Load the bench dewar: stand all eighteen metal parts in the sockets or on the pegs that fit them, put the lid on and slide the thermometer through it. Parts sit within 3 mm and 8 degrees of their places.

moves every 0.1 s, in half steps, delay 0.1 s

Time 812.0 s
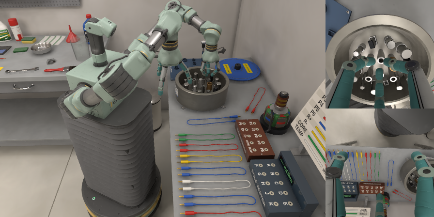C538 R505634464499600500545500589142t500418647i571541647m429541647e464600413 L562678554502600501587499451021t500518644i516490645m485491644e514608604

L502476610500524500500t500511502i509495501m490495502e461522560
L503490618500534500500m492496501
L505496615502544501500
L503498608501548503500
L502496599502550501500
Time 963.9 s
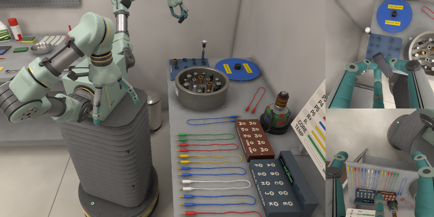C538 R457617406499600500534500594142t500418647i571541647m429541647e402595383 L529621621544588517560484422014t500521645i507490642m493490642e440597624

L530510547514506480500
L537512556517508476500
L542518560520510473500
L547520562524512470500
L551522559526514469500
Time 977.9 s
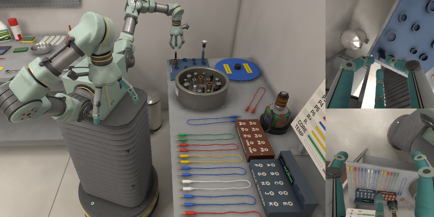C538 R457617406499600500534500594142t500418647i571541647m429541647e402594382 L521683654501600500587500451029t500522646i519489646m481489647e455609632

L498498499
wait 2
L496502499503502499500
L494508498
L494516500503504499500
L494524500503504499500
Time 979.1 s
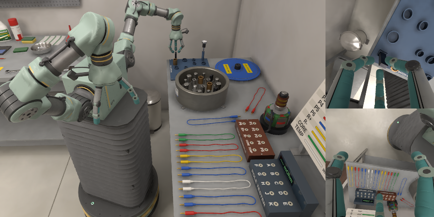C538 R457617406499600500534500594142t500418647i571541647m429541647e402594382 L520691653501600501586500449029t500522646i519489646m481489647e455612633

L498520499
L498512499
hold
hold
hold
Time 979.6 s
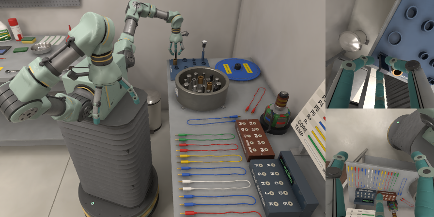C538 R457617406499600500534500594142t500418647i571541647m429541647e402594382 L520695654501600501586500449029t500522646i519489646m481489647e456614634

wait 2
Lt500496500i497502500m504502500
Li496502500
Lt500496500i496502500m505503500
Lt500496500i496503500m505503500
Lt500496500i496503500m504503500
Lt500499500i499501500m502501499
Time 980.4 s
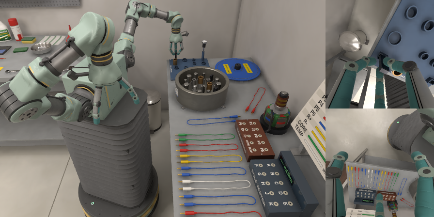C538 R457617406499600500534500594142t500418647i571541647m429541647e402594382 L520695654501600501586500449017t500516646i514492647m486492647e456614635

Lt500496498i494503497m507504496
Lt500491496i489506494m512507493
Lt500487494i485508491m515509491
Li490506493m512510492
Li492505495m512511492
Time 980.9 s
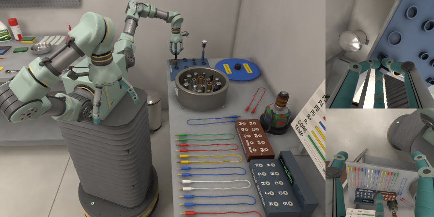C538 R457617406499600500534500594142t500418647i571541647m429541647e402595382 L520695654500600501586500449005t500513645i505497643m491492645e456614635

Lt500493497i498502499m507509496
hold
Li497502498
Lt500492496m506509495
Lt500493496i498501498m505509495
L497494497i498501499m505509496
L497490497t500493497
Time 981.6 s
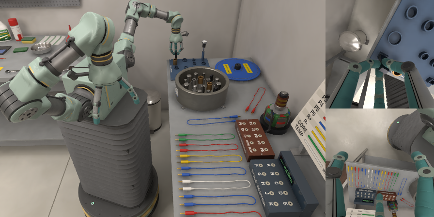C538 R457617406499600500534500594142t500418647i571541647m429541647e402595382 L520695654501600501586500449006t500514646i506497643m490493646e456614635

L497484497t500492496m506510495
L498484499i497502498
L498486499t500491496
hold
hold
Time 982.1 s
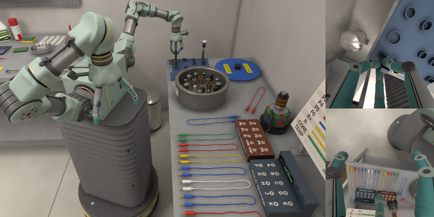C538 R457617406499600500534500594142t500418647i571541647m429541647e402595382 L520694653500600501586500449006t500514646i505497643m490493646e455613634

Lt500490495i496502498m508511494
Lt500489495i495503497m509512493
L498494499t500488494i494504496m510513492
L496488499i495503497
L497480497t500489494m509513492
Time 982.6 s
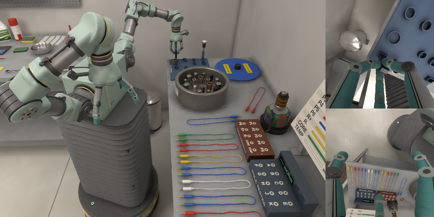C538 R457617406499600500534500594142t500418647i571541647m429541647e402595382 L520693653500600501586500449005t500514646i505497642m490494646e455613634

L497468497i496502498m509513493
L499456497t500490495i497502498
L498442499
L498430499
L498416499
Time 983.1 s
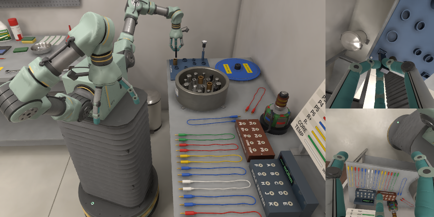C538 R457617406499600500534500594142t500418647i571541647m429541647e402595382 L520686653501600501586500449005t500514646i505497643m489494646e455611633

L500406496
L503402486i498502499m508512493
L505402470e502460471
L506418443
L506438419
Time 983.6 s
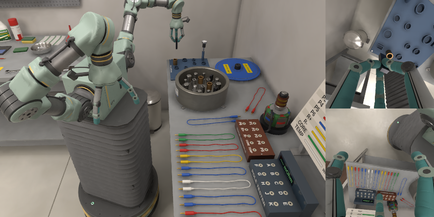C538 R457617406499600500534500594142t500418647i571541647m429541647e402595382 L521669651501600501586500449006t500514646i505497643m489494646e455603628

L508464403500502500500
L510482397500506500500
L513492396498512499500i499501499
L513496394498516499500m508511494
L514498392498520499500t500491495
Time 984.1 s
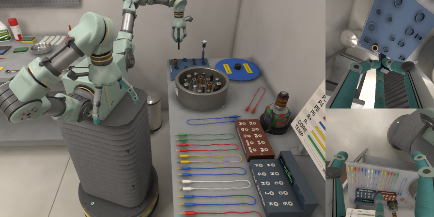C538 R457617406499600500534500594142t500418647i571541647m429541647e402595383 L523663634500600501585500447006t500514646i505497643m489494646e454597623

L512498392500522500500
L510498391500526500500t500489495m508512493
L510498393497528501500t500488494i498502498m509513492
L510498393498530499500t499487494i497503498m510513492
L510498393498530499500t499488494
